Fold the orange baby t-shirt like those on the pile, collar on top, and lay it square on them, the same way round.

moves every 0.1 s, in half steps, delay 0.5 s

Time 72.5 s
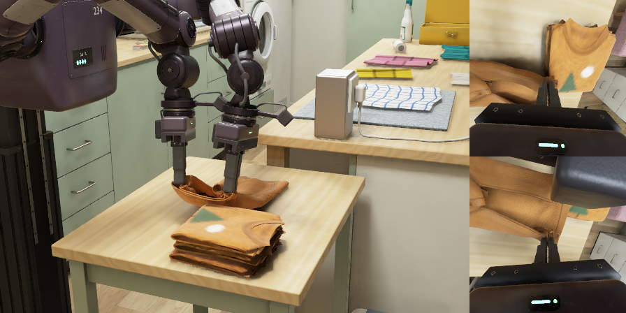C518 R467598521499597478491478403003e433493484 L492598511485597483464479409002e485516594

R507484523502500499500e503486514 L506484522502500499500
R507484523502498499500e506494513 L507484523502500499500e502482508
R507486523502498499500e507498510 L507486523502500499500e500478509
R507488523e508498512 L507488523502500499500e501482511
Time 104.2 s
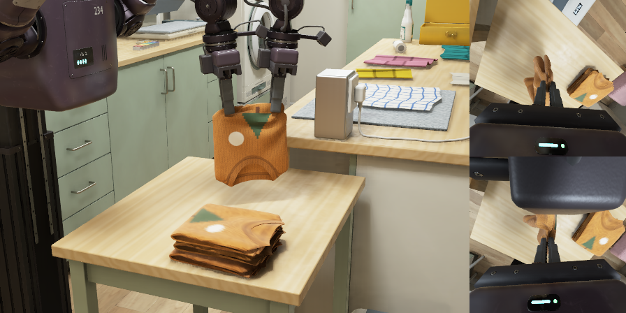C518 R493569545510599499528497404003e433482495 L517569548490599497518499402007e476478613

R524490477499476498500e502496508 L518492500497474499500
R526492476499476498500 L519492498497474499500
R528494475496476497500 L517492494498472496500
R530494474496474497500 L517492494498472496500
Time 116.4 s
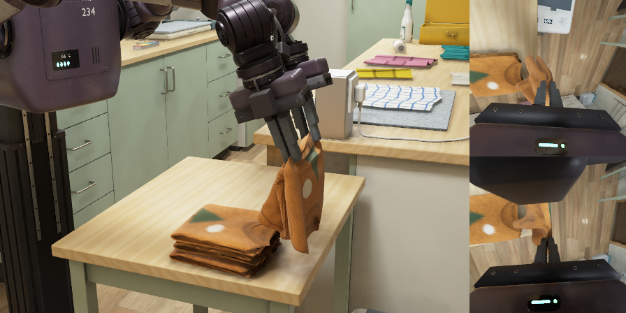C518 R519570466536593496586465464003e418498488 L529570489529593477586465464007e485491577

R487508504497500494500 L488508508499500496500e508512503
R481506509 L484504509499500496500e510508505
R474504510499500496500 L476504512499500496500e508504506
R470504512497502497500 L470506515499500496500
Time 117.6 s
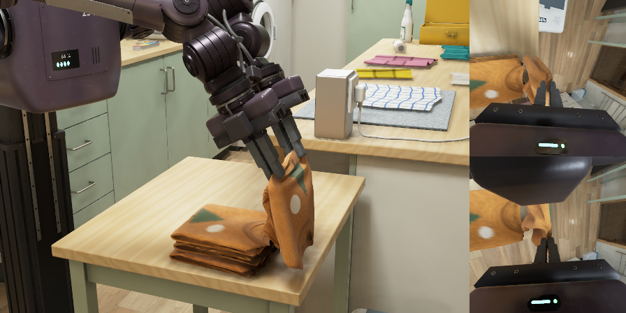C518 R511578469548587492581452466003e403497474 L521577492540588473581453466007e491493583

R473512512496500493500 L471514513497500491500
R473514512496500493500 L471514513496500493500e493500493
R473514512496500493500 L474514513497500494500
R473512512497500491500e482504489 L476514512499500493500
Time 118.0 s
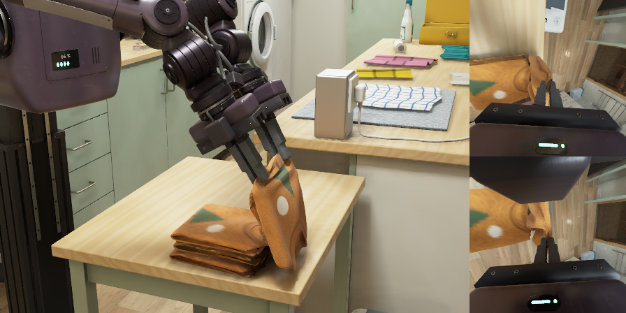C518 R505580471551585490579449467003e397497470 L515579495543585471579449467007e491492584

R474512510499500493500 L478514512497500491500
R477514511497500494500 L478514512496500493500
R477516511495502494500 L477516513497498494500
R477516511496502493500 L477516513499498493500
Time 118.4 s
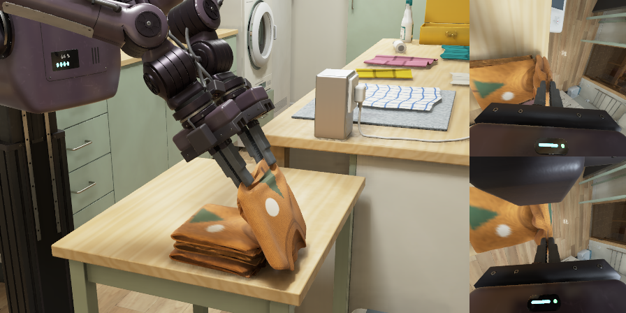C518 R499583474556582488576443469003e390499467 L509583497548582469576444468007e490492583

R477516511496500493500e482524487 L477516511499500493500
R477516511496500493500e481532485 L477514511497500491500
R478516509496502493500e485528487 L478514512499498493500
R480514508496502496500 L480514511499498493500
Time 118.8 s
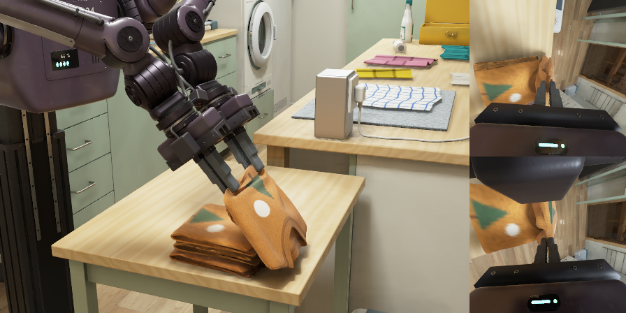C518 R494586476560579486573439470003e386499465 L504586499552579467573439470007e489493581

R481514509496500496500 L481514509499500493500
R481514509497500494500 L483514511497500494500
R481512509497500494500 L481512509497500494500
R483510511497500494500e485524492 L481512509499500496500
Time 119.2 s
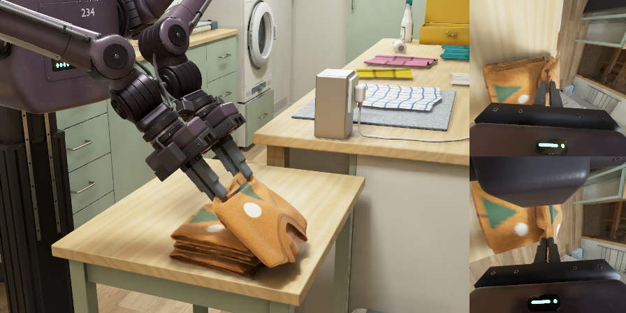C518 R489591478564575484570434471003e381505462 L499590501557575467570434471007e487494577

R483512511e483528491 L481512509499500496500
R486510508499500496500e485524492 L484510509499500496500
R486510508497500494500e489518494 L485510511499500496500
R484510507e490514495 L485510511497500497500
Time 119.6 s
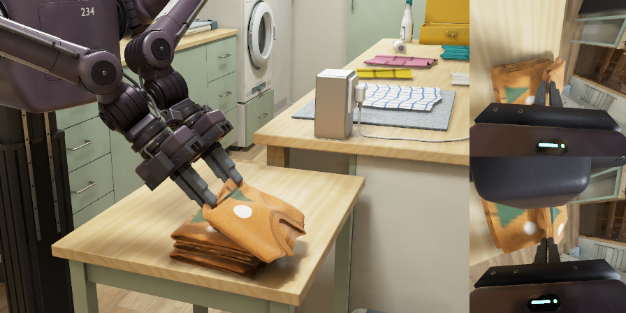C518 R485594479567572482567431472003e378507460 L495593503560572466567431472007e485496573

R486510508497500497500e490516495 L486508508497500497500e485504484
R490508507e489520497 L488510508499498496500e478500482
R493504504e493514498 L491504505e486500488
Re499504499 L496500504500500500500e497500497
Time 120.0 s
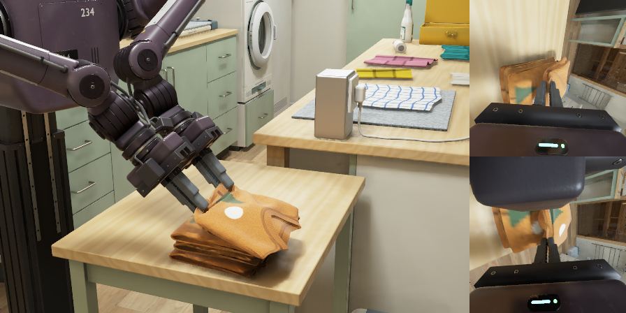C518 R481597481569570481565429473003e374512459 L491596504563570465564429472007e483498570

hold
hold
hold
R499498501 L500498503
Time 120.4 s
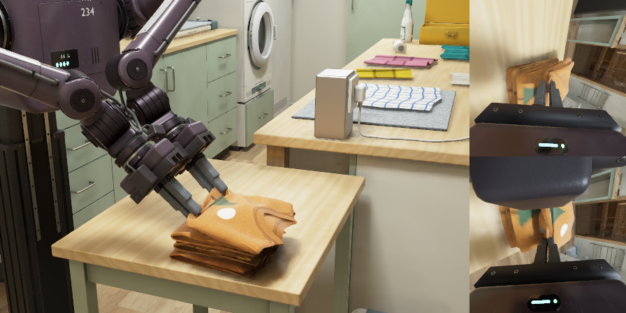C518 R478599482570568480563427474003e372515458 L488599505564568464563427474007e479498567

R501498501
hold
R500498503499500499500
R500498503
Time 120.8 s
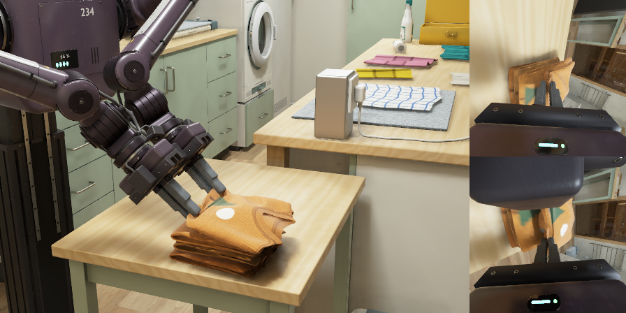C518 R478599482570568480563427474003e372515458 L488599505564568464563427474007e479498567

hold
hold
L498498504
R496500504 L496500504
R493502507500502497500 L493504504500500497500
